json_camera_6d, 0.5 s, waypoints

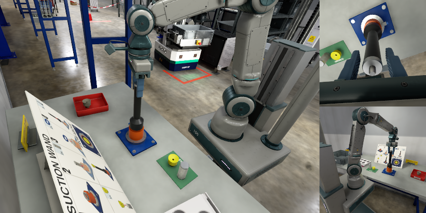R -78 -59 612, -10 80 59, -34 -58 74, 44. Base. Camera 569, 11 -80 -59
{"arm": {"position": [-0.078, -0.059, 0.612], "rotation": [-0.933, 0.124, -0.337, -0.343, -0.582, 0.737], "gripper": 0.044}, "base": [0.000, 0.000, 0.000]}

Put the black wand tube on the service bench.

{"arm": {"position": [-0.077, -0.059, 0.611], "rotation": [-0.961, 0.071, -0.266, -0.254, -0.597, 0.761], "gripper": 0.044}, "base": [0.000, 0.000, 0.000]}
